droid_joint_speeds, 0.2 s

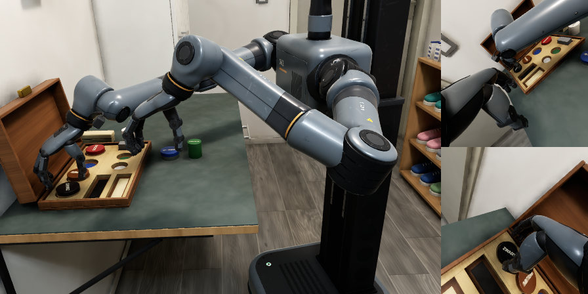R joints 86 0 -58 33 47 -63 43, 754 110 860, 0 0 -100, 99 17 0, 58, tips 17 9 124, 27 84 125, 6 84 125, -16 82 121. L joints 33 73 -12 132 73 -83 35, 522 217 963, 0 0 -100, -94 35 0, 72, tips 17 -2 124, 28 -91 125, 6 -91 125, -17 -91 121. Torso joints 505. Base. Camera 535 991 1296, -18 -89 -41, -98 21 -4

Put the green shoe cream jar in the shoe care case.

[0.08, 0.05, 0.07, 0.04, 0.04, -0.11, -0.05, 0.39, 0.000, 0.000, 0.000, 0.000, 0.000, 0.000, 0.000, 0.000, 0.000, 0.000, 0.000, 0.000, 0.01, -0.01, -0.01, 0.00, 0.00, 0.00, 0.00, 0.25, 0.000, 0.000, 0.000, 0.000, 0.000, 0.000, 0.000, 0.000, 0.000, 0.000, 0.000, 0.000, 0.000, 0.000, 0.000, 0.00]
